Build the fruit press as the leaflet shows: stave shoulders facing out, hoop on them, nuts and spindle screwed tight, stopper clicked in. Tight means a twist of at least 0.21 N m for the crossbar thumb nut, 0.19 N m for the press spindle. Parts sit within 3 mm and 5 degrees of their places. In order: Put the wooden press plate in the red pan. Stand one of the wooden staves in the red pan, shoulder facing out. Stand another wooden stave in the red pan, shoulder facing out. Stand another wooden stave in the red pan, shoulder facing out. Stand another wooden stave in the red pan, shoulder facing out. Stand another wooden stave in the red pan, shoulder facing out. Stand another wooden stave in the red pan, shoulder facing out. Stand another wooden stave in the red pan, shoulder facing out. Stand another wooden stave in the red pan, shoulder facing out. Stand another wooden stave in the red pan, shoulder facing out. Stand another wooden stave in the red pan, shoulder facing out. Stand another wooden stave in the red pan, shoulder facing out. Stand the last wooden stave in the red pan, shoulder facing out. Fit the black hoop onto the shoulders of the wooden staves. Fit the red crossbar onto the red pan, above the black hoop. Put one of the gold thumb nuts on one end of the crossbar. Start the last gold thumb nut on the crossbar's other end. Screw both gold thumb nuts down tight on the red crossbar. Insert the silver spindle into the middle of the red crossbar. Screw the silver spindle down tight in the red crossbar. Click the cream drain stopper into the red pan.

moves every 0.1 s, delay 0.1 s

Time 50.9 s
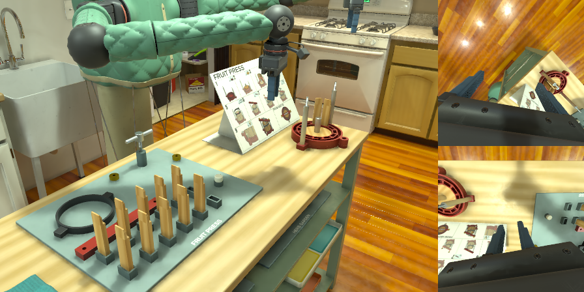C527 R538594510501600500459500409028e408551494 L637568652501600501484501401110e583542763

R459498450500504500500
R459498448500505501500e469501495
R460498449500505501500e472499497 Le503503491
R460498451500504500500e472498498
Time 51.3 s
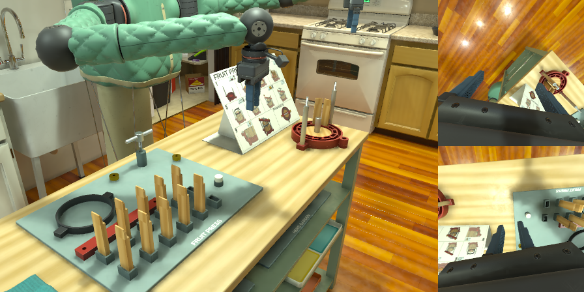C527 R522593489501600500453500412028e391550491 L637567652501600501484501401110e583541764

R458500451499505500500e474505498
R459498451499505500500e476503500
R459503452500505500500e478503501 Le503501491
R459509450500505500500
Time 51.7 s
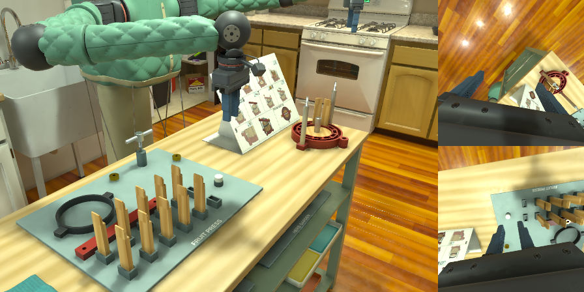C527 R505594468501600500447500415028e377551491 L637568652501600500484501401110e583543763

R463512454500504500500
R468530462500503500500
R477543473499503500500
R488551485
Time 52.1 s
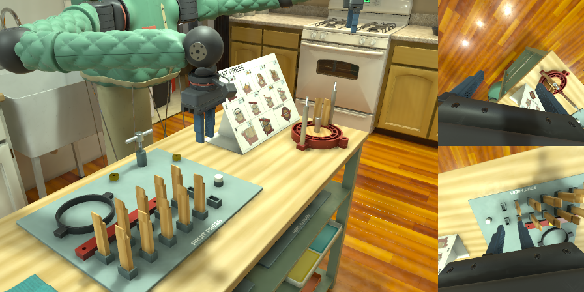C527 R492603450501600500442501418028e369555491 L637567652501600501484501401110e583542763

R495553495
R500542501e510514500
R499527501
R499513501
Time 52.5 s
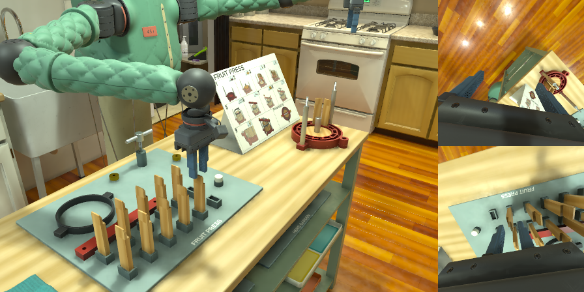C527 R490622447501600499441500419028e368560491 L637567651501600501484501401110e583542763

hold
hold
hold
hold
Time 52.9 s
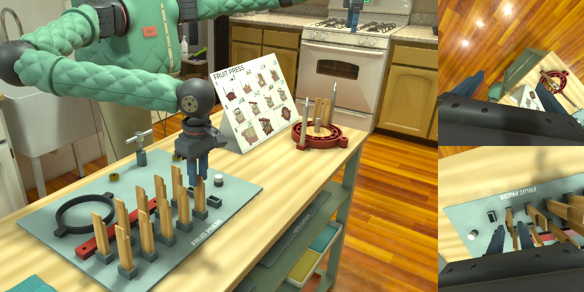C527 R489625447501600499441500419028e368561491 L637567652501600501484501401110e583542763

hold
R500499501
R500498502
R500498502
hold
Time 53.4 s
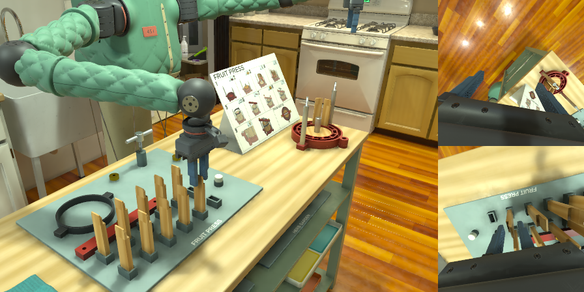C527 R490625447501600499441500419028e368561491 L637567652501600501484501401110e583542763

hold
R499499500500500500472
hold
hold
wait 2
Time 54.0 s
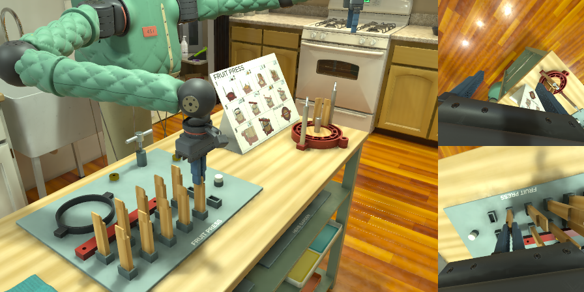C527 R490625447501600499441500419005e368561491 L637567652501600501484501401110e583542763

R499498501
R499491501
R500479501
R501463502
R502450504500499500500
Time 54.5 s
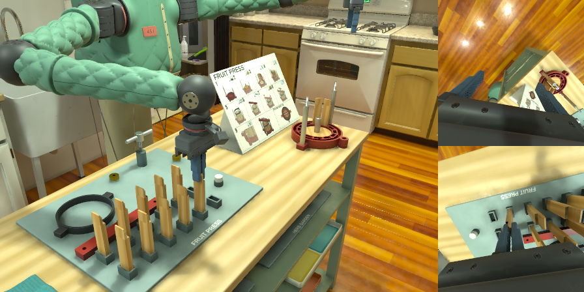C527 R490620447501600499441500419005e368559491 L637567652501600501484501401110e583542763

R508444512500497500500
R518449525500495500500
R527458536500493501500e529486498 Le503502491
R531466543500492501500e531488499
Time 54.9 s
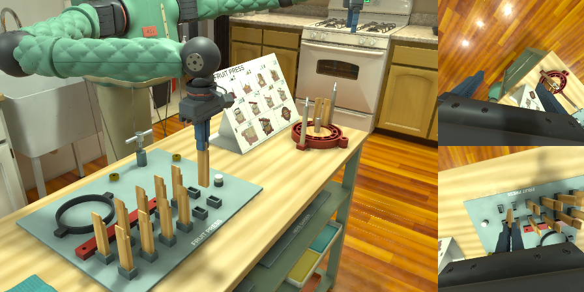C527 R495599454501600499446500416005e373552491 L637567652501600501484501401110e583542763

R534473547501491500500e535492499
R534479551501490500500e536496500
R534482551500489500500e537494501
R534484552500489500500
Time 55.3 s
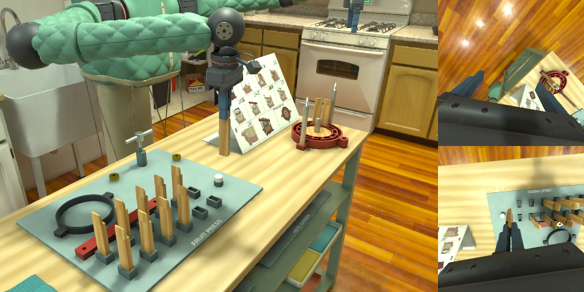C527 R509589474501600499457500410005e383548491 L637568652501600501484501401110e583543763

R536482552500490499500
R536484551501490499500
R535485550501490500500
R536484551500490500500
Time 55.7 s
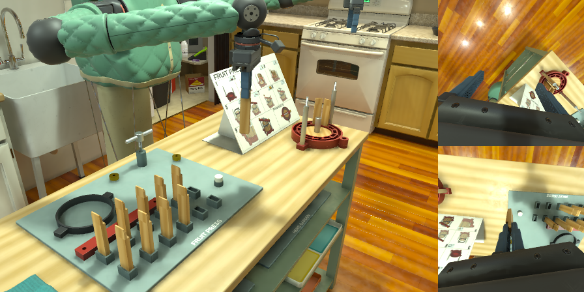C527 R524583496501600500471500404005e398546492 L637567652501600501484501401110e583543763

R536484550500490500500e551491510
R535485549500490500500 Le503499491
R535484549500490500500
R535483550500489499500
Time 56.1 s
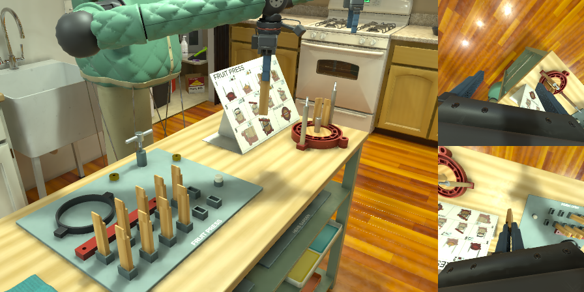C527 R539577517500600499486499401005e416541496 L637567652501600501484501401110e583542763

R534486550501490499500
R535485550501490499500
R535485550500490500500
R534484551500490500500
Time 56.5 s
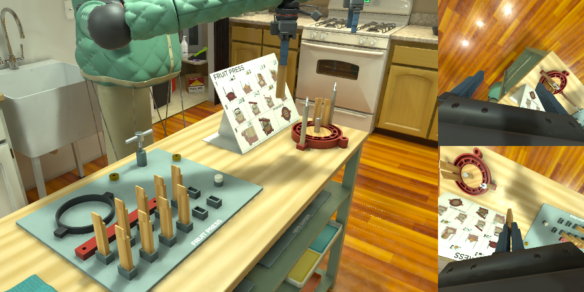C527 R554571538501600500500500400005e435538504 L637568652501600501484501401110e583542763

R534483552500489500500
R534483551500489499500
R535485551500490499500
R535488550500490499500
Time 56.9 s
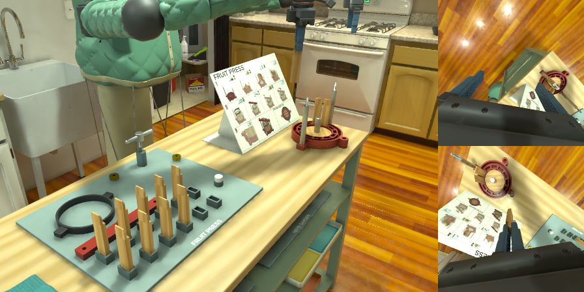C527 R569565560501600500516500401005e454534515 L637568652501600501484501401110e583542763

R535492550500490500500
R535497551500490500500
R530512544500491499500
R522531535500493499500
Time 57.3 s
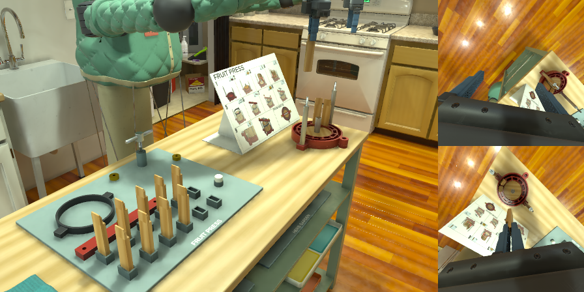C527 R584563581500600500530500404005e471532529 L637568652501600501484501401110e583542763

R513548521500496499500
R504556508
R499562501
R498563500
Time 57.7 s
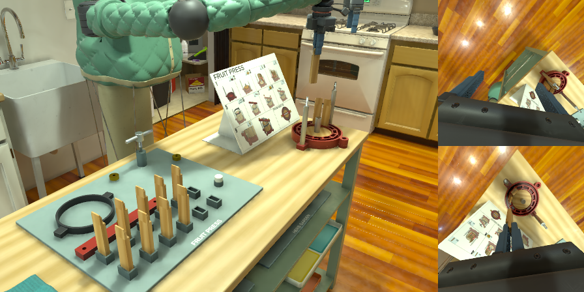C527 R589584589501600500534500406005e475544531 L637568652501600501484501401110e583542763

R498563500
R498558500
R498548500500499500500
R498534500
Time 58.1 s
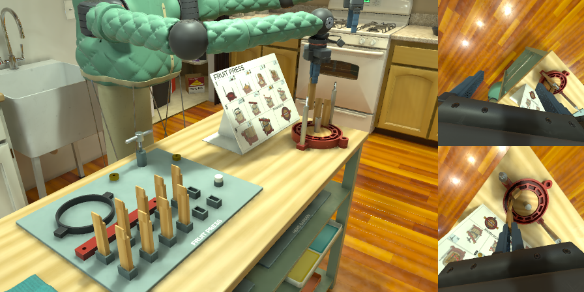C527 R589610589501600500535500406005e475557530 L637568652501600501484501401110e583542763

R498520499
R498507499
hold
hold
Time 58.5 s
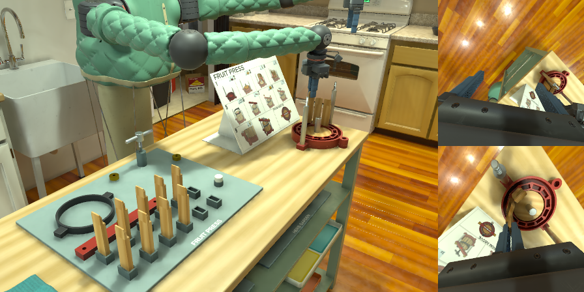C527 R589617589501600500535500406005e474560530 L637568652501600501484501401110e583542763

hold
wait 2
R497498499
hold
hold
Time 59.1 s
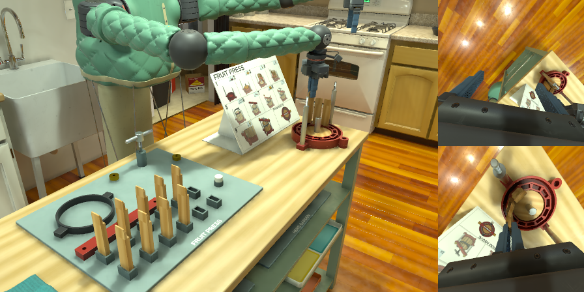C527 R589617588501600500535500406005e474560530 L637568652501600501484501401110e583542763

hold
hold
R499499501
R499500501501501500500
R499501501
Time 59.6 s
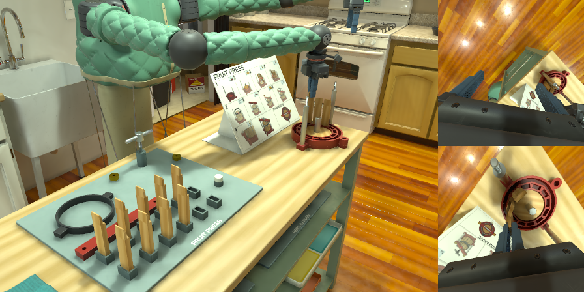C527 R589618589501600500535500406005e474560530 L637568652501600501484501401110e583542763

R498503500
R498504500
R499504500
R499503500
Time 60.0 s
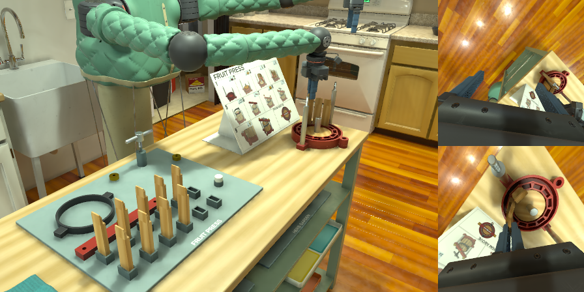C527 R589620589501600501534501406005e474561530 L637568652501600501484501401110e583542763

R499503500
R498504500
R499504500
R499503500
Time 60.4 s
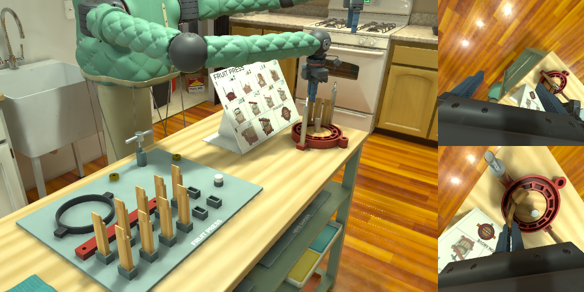C527 R589622589501600501534501406005e474563530 L637568652501600501484501401110e583542763

R499503500
R498504500
R498504500
hold
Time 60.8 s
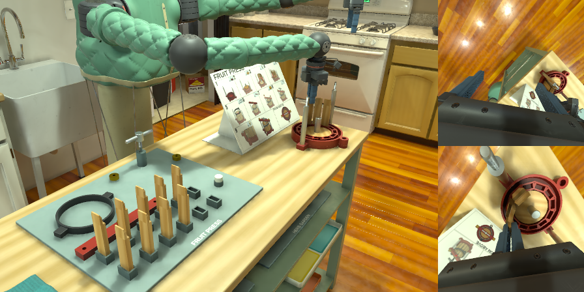C527 R589624589501600501534501406005e474564531 L637568652501600501484501401110e583542763

hold
hold
R498498500500500500523
hold
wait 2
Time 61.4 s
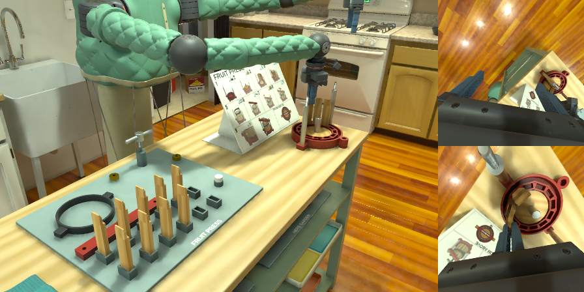C527 R589624589501600501534501406019e474564530 L637568652501600501484501401110e583542763

hold
hold
R499492500
R499480500
R499463500
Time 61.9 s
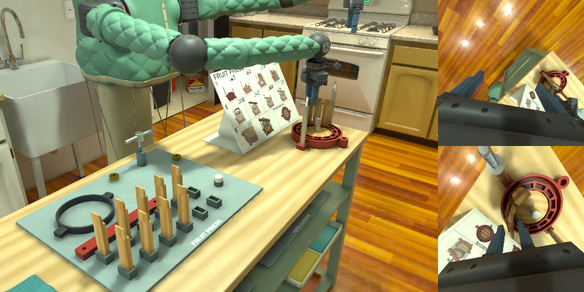C527 R589623589500600501534501406028e474562530 L637568652501600501484501401110e583542763

R499447499
R493442493500501500500
R483446480500503500500
R473458466500506500500
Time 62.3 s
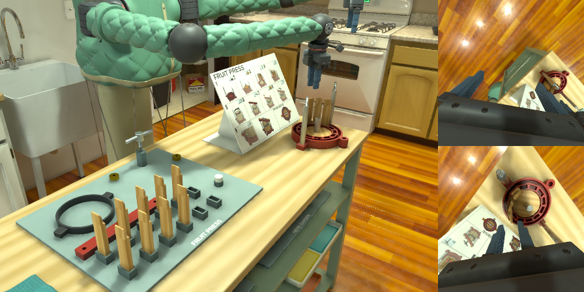C527 R588602587501600501533500406028e471551527 L637568652501600500484501401110e583542763

R466472455500508500500
R462484450500509500500
R461491449500510501500
R462495451500510501500
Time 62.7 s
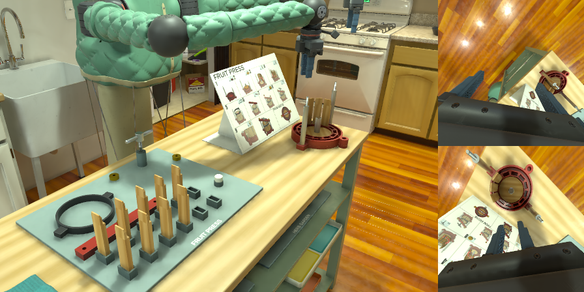C527 R575592568501600500523500403028e455548514 L637567652501600501484501401110e583542763

R461497448500510500500
R461498448500509500500
R460499448500509500500
R460499447500510501500e459501482
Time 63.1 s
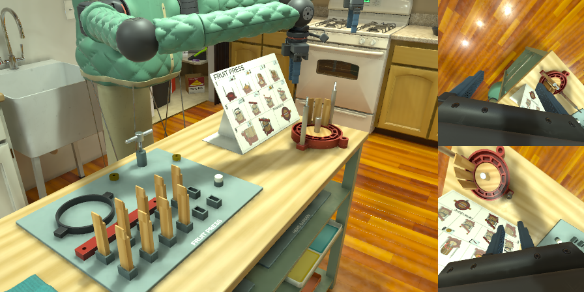C527 R560592546501600500509500400028e435549503 L637568652501600501484501401110e583542763

R460499448500510500500
R461499449500509500500
R461499449500509500500
R460500448500510501500
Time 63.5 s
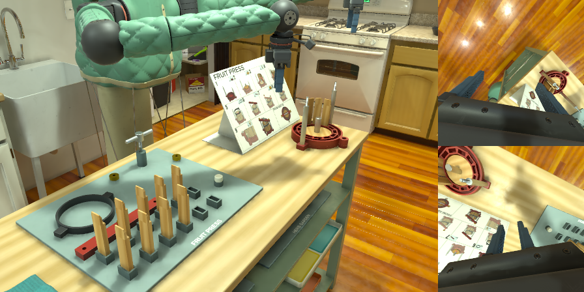C527 R544592524501600500495500400028e416549496 L637567652501600500484501401110e583543763

R461499449500510501500
R461498449500510500500
R460498448500510500500e465502494
R461499449500509500500e471499496
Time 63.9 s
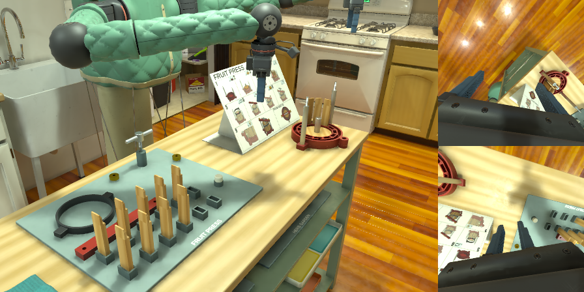C527 R528592503501600500480501402028e398550492 L637568652501600501484501401110e583543763

R461498448500509500500 Le503500491
R460499447499510500500e472504498
R461496448499510500500e476504499 Le503497491
R459501448500510500500e477508499
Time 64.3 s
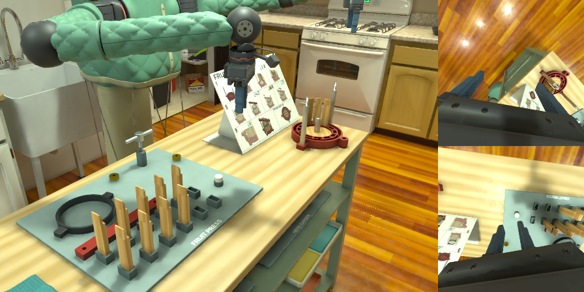C527 R513592481501600500467500406028e383550491 L637567652501600500484501401110e583543763

R461498448500509500500e480500500
R460503447500509500500
R462502449499509500500
R463507451499510500500
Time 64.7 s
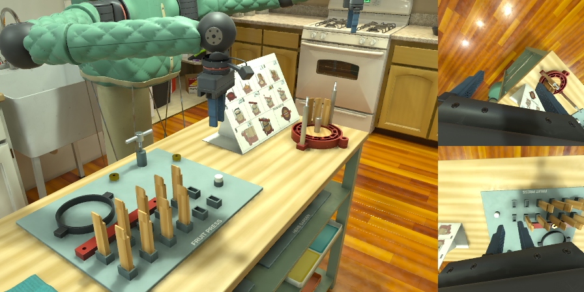C527 R497592458501600500455501411028e372550491 L637567652501600501484501401110e583542763

R462513451499510500500
R466523458500508500500
R472537465500506500500
R482549478499504500500
